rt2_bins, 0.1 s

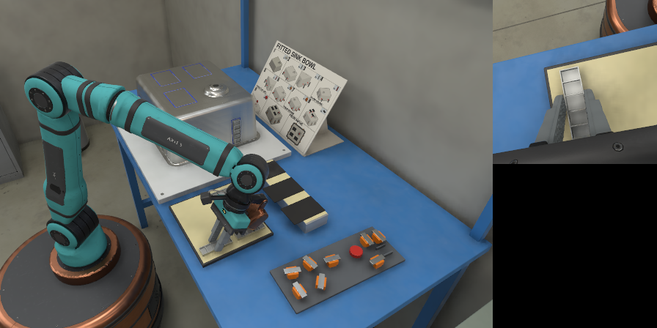R 262 -593 10, -46 11 -88, 25 97 0, 25. Base. Camera -126 -1105 794, 55 56 -63, 71 -70 0

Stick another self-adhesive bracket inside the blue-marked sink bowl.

0 128 128 130 128 128 128 252 128 128 128
